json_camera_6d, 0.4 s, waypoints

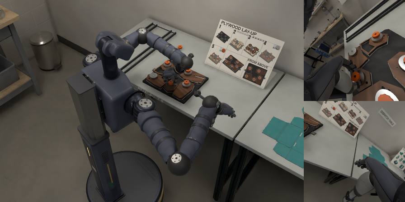R 336 90 1557, 4 69 72, 78 -47 41, 96, tips 15 -12 123, 21 106 124, 4 106 125, -13 107 122, -28 104 102. L 113 -116 1895, 4 70 72, 86 34 -37, 26, tips 15 -25 124, 24 -65 125, 6 -65 125, -10 -43 56, -22 -42 51. Base. Camera 1351, -4 -69 -72
{"right": {"position": [0.336, 0.090, 1.557], "rotation": [-0.624, -0.543, 0.562, 0.780, -0.472, 0.411], "gripper": 0.096, "thumb": [0.015, -0.012, 0.123], "index": [0.021, 0.106, 0.124], "middle": [0.004, 0.106, 0.125], "ring": [-0.013, 0.107, 0.122], "little": [-0.028, 0.104, 0.102]}, "left": {"position": [0.113, -0.116, 1.895], "rotation": [0.501, -0.635, 0.588, 0.864, 0.336, -0.374], "gripper": 0.026, "thumb": [0.015, -0.025, 0.124], "index": [0.024, -0.065, 0.125], "middle": [0.006, -0.065, 0.125], "ring": [-0.010, -0.043, 0.056], "little": [-0.022, -0.042, 0.051]}, "base": [0.000, 0.000, 0.000]}

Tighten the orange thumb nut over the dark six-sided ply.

{"right": {"position": [0.336, 0.090, 1.557], "rotation": [-0.624, -0.543, 0.562, 0.780, -0.472, 0.411], "gripper": 0.096, "thumb": [0.015, -0.012, 0.123], "index": [0.021, 0.106, 0.124], "middle": [0.004, 0.106, 0.125], "ring": [-0.013, 0.107, 0.122], "little": [-0.028, 0.104, 0.102]}, "left": {"position": [0.113, -0.116, 1.893], "rotation": [0.230, -0.706, 0.670, 0.972, 0.135, -0.192], "gripper": 0.035, "thumb": [0.015, -0.020, 0.124], "index": [0.024, -0.071, 0.126], "middle": [0.006, -0.071, 0.126], "ring": [-0.011, -0.043, 0.056], "little": [-0.022, -0.042, 0.051]}, "base": [0.000, 0.000, 0.000]}
